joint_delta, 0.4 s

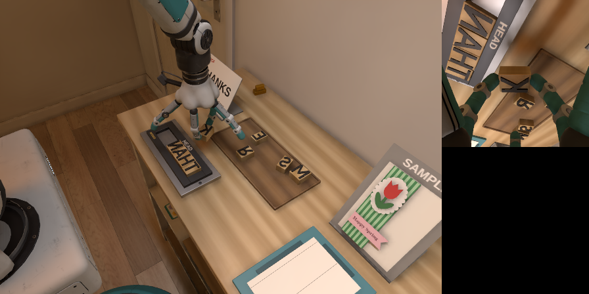R joints -22 32 113 0 35 50, 512 187 85, 0 0 -100, 89 -46 0, 158, tips 0 -119 127, 111 -36 129, 16 23 151, -69 95 129, -28 -10 152. Torso joints 720. Base. Camera 214 -336 630, 39 57 -72, 81 -59 -2

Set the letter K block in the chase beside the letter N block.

R409488538503476840498t500500500i500500500m495496498r501500500l505503498 B500500500
